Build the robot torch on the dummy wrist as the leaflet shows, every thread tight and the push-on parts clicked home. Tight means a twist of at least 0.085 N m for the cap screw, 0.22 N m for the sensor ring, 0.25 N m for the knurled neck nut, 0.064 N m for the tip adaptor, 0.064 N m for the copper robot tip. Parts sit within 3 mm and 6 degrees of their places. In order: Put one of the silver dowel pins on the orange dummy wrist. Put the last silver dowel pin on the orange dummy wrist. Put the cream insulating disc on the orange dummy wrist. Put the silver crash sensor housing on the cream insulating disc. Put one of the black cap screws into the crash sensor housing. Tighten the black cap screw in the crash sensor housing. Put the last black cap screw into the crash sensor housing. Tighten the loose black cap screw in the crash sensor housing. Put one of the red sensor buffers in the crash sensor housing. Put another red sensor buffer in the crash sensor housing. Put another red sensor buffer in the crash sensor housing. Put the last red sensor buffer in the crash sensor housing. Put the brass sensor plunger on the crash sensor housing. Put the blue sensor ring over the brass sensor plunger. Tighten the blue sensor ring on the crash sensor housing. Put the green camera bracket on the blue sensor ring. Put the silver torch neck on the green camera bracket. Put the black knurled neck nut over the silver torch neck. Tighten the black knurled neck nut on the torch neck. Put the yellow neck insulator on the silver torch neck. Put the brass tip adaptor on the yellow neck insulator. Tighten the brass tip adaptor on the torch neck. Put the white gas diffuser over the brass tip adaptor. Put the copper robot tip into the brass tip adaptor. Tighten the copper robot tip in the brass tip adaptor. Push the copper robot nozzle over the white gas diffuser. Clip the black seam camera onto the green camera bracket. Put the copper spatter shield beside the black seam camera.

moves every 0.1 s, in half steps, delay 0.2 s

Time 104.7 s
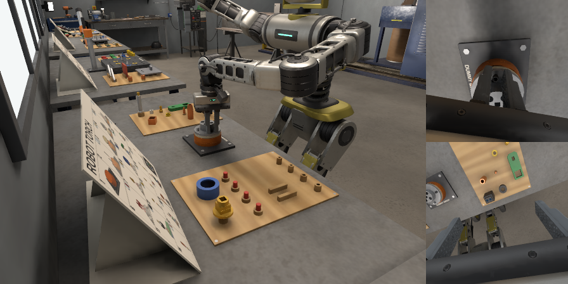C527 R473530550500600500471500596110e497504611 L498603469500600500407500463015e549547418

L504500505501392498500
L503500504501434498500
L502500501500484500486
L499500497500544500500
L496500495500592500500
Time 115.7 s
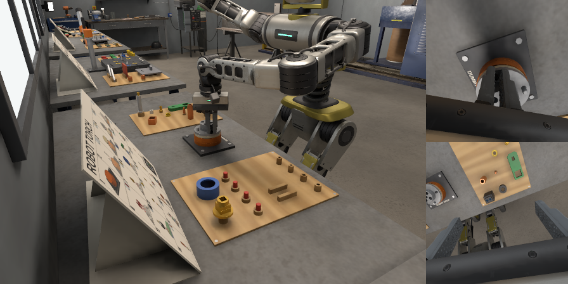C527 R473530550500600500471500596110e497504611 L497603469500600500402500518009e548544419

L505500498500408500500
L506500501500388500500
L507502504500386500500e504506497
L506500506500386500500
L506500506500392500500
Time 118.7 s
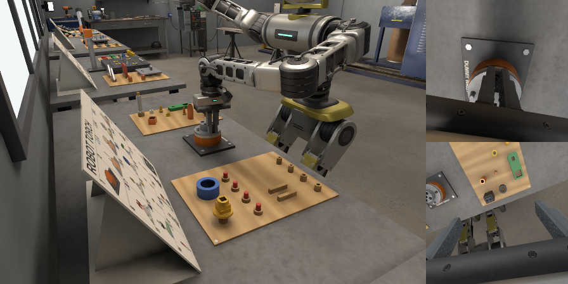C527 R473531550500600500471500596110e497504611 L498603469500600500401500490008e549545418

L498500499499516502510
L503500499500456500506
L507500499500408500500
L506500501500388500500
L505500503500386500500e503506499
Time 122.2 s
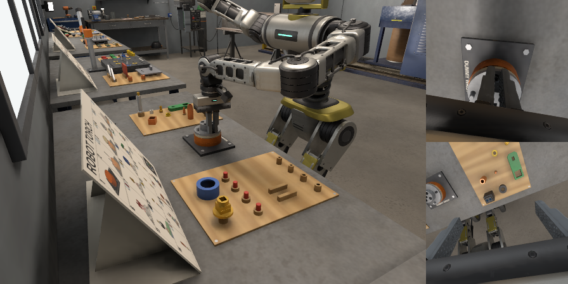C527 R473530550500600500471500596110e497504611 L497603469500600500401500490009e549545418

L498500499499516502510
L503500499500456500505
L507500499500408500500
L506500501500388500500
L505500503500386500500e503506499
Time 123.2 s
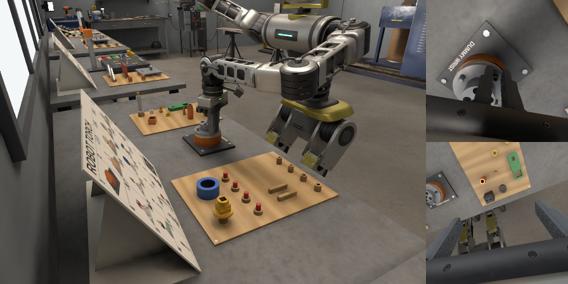C527 R473531550500600500471500596110e497504611 L499603470500600500454500411014e549548418

L497500494500592500500
L494500494500612500500e496482498
L494500494499616502500
L493500496499616502500
L492500498499606502500
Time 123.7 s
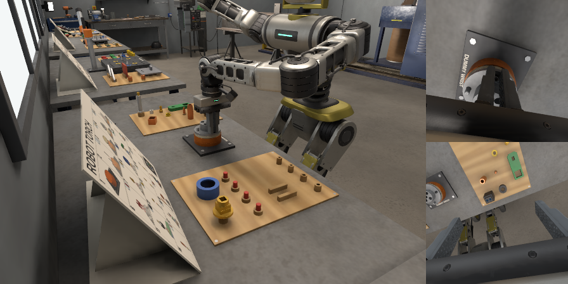C527 R473531550500600500471500596110e497504611 L498603469500600500405500469009e549546418

L496498498497566501500
L498498499499516502510
L503498499500456500505
L505500498500408500500e504504497
L506502501500388500500
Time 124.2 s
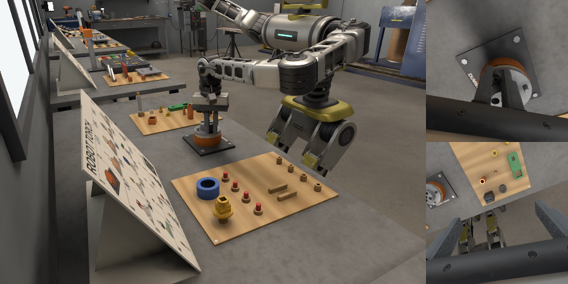C527 R473530550500600500471500596110e497504611 L497603469500600500400500504014e549545418

L507500504500384500500
L506500506501384498500
L506500506501394498500e498506504
L503500504500434500500
L500500500500484500486
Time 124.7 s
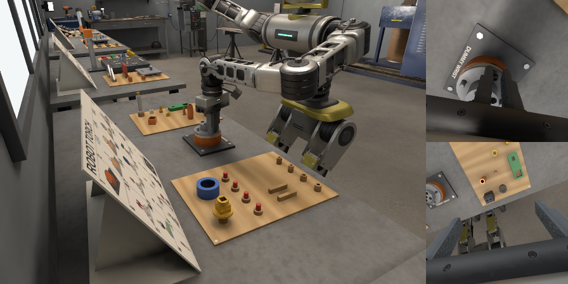C527 R473531550500600500471500596110e497504611 L499603470501600500447500415014e549548418

L499500497500544500500
L496500495500592500500
L494500494500612500500
L494500494499616502500
L493500496499616502500e495484502
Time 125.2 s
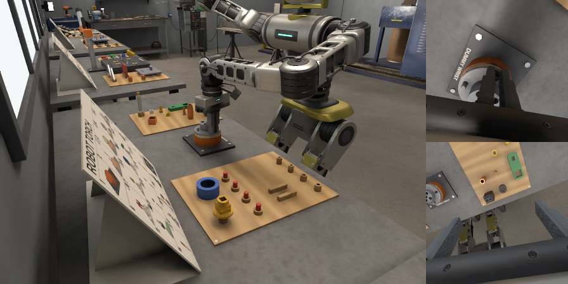C527 R473530550500600500471500596110e497504611 L498603469501600500414501449009e549547418

L492500498499606502500
L496500498499566502500
L498500499499516502510
L503500499500456500506
L507500499500408500500
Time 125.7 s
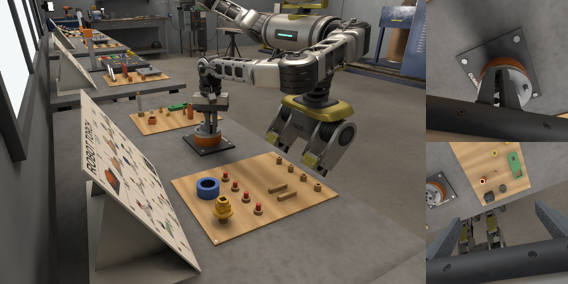C527 R473531550500600500471500596110e497504611 L497603469500600500402500517017e548544418

L506500501500388500500e503508499
L505500503500384500500
L506500506501384498500
L506500506501394498500
L503500504500434500500
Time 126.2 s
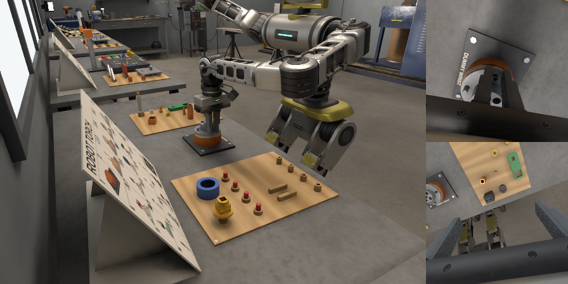C527 R473531550500600500471500596110e497504611 L499603469500600500432500427015e549547418

L500500500500484500486
L499500497500544500500e499488497
L496500495500592500500
L494502494500612500500
L493502496499616502500
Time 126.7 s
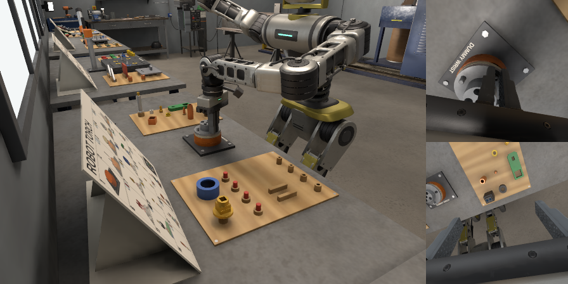C527 R473530550500600500471500596110e497504611 L499603470500600500427500431008e549547418

L492502498499616502500
L492502498499606502500e495486502
L496502500500566500500
L498502499498516499510
L503502499500456500506
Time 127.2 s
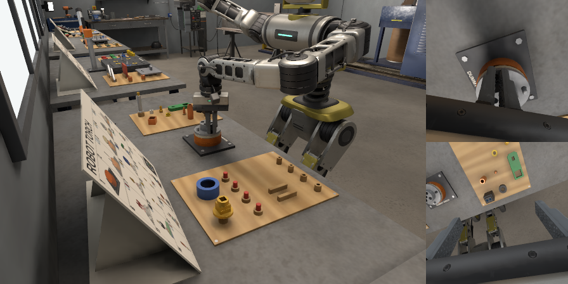C527 R473531550500600500471500596110e497504611 L497603469500600500402500518008e548544418

L505502498500408500500
L506500501500388500500
L507498504500384500500e503506499
L507500504500384500500
L504500505500392500500
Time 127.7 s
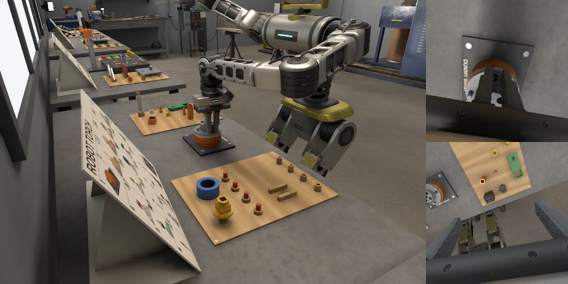C527 R473530550500600500471500596110e497504611 L498603469500600500417500444014e549546418

L503500504500434500500
L501500503500486500486
L498500499500544500500
L497500494500592500500
L494500494500612500500
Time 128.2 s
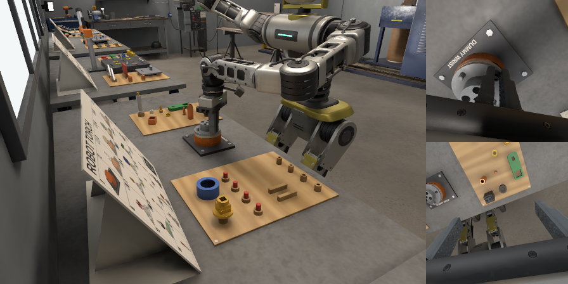C527 R473530550500600500471500596110e497504611 L499603470500600500443500418009e549548418

L493500496500614500500e496482500
L493500496500614500500
L492500498499608502500
L496500500499568502500
L498500499
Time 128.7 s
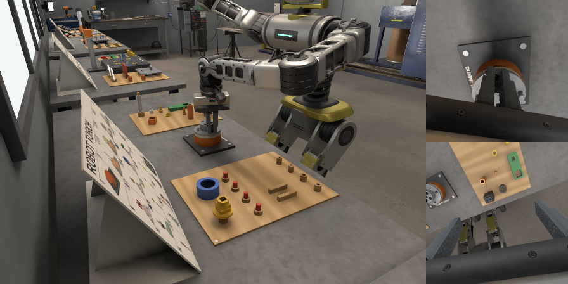C527 R473531550500600500471500596110e497504611 L497603469500600500400500509009e549545418

hold
hold
L502498501500462500510
L504496505500422500506
L504496505500408500500e499502502
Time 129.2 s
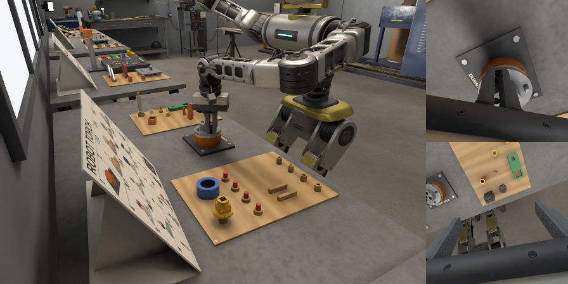C527 R473531550500600500471500596110e497504611 L497603469500600500400500508019e549545418

L504500502500408500500
L504500502500408500500
L504502502501414498500
L501500503501446498500
L499500502500488500486
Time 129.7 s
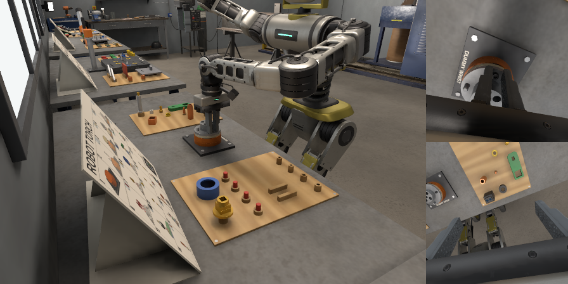C527 R473531550500600500471500596110e497504611 L498603470500600500429500430015e549547419

L498500499500546500500
L499500497500594500500e496484500
L495500497499614502500
L495500497499610502500
L496500498500568500500
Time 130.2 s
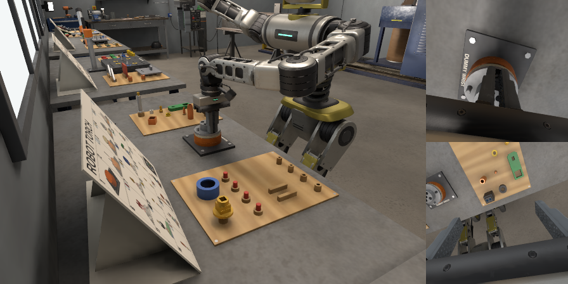C527 R473531550500600500471500596110e497504611 L498603470500600500404500473008e548545419

L498500499500524500510
L498500499499504502507
L500500500
hold
hold
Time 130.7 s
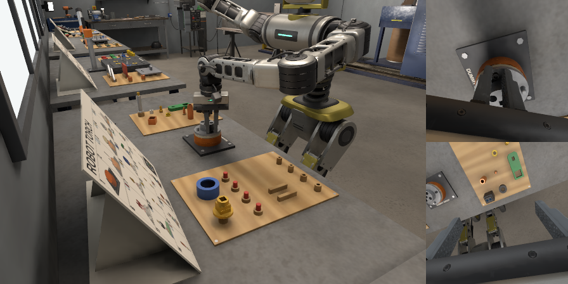C527 R473530550500600500471500596110e497504611 L497603470500600500400500503015e548545419

hold
L503500499501450498500
L504500500501402498500
L504500502500384500500e503508499
L504500502500390500500
L504500502500432500500
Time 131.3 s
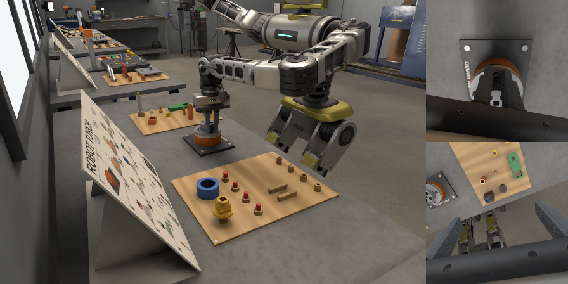C527 R473530550500600500471500596110e497504611 L498603470500600500410500457015e549546419

L502500501500476500485
hold
hold
hold
L498500499500510500500
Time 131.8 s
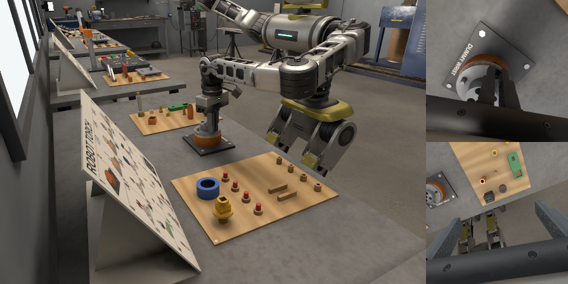C527 R473530550500600500471500596110e497504611 L498603470500600500435500424008e549547419

L496500498500550500500
L495500497500594500500
L494500499500614500500e495484502
L494500499500610500500
L496500500499570502500
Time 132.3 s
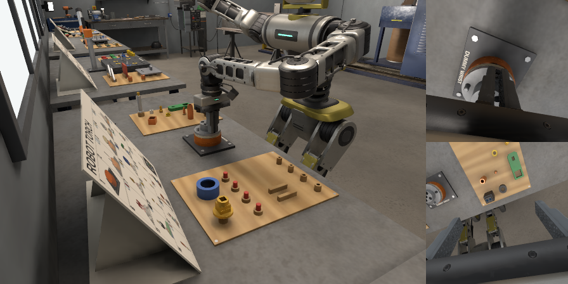C527 R473530550500600500471500596110e497504611 L498603470500600500408500462008e549545419

L498500499499526502510
L500500500500506500507
hold
L500500500500500500500
hold
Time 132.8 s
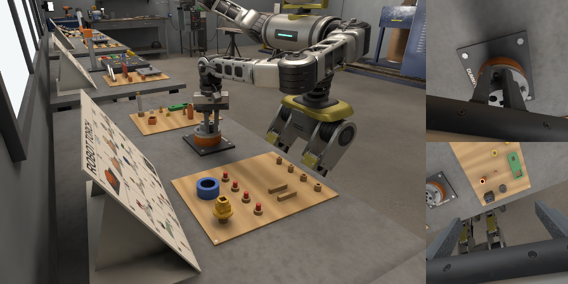C527 R473531550500600500471500596110e497504611 L497603470500600500400500503015e548545419

hold
L502500501500450500500
L504500502500400500500
L504500502500384500500e503506499
L504502500500392500500
L504500502500432500500
